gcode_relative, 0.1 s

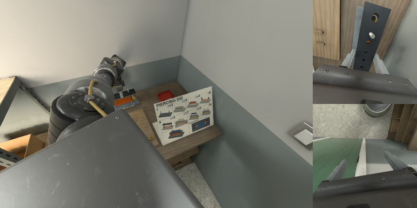R 513 -339 439, 0 0 -100, 0 100 0, 110. L 327 804 125, 0 -2 -100, 26 96 -1, 52. Base. Head 52 48. Camera 101 65 803, 42 52 -74, 78 -62 0

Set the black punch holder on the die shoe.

T2 G91 G1 X-0.7 Y-1.3 Z-2.0 A0.5 B0.0 C0.0 S40.1
